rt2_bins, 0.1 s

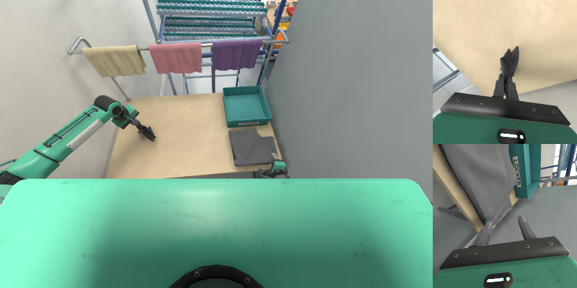R 406 -305 163, 81 -13 -58, 58 -3 81, 60. L 586 434 257, 30 -1 -96, -73 64 -23, 6. Base. Head 0 62. Camera 117 2 901, 47 0 -88, 0 -100 0

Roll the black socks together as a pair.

0 131 132 131 128 126 130 117 133 121 139 127 123 120 247 128 128 128 128 128
